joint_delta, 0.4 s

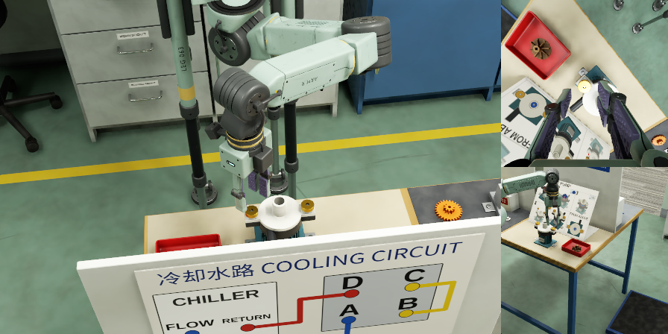R joints -46 109 72 98 68 105 80, 696 -54 160, 0 0 -100, -67 74 0, 42. Torso joints 555. Camera 1504 -140 1115, -67 8 -73, 17 98 -5

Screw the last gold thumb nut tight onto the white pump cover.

R503509492487492511504500
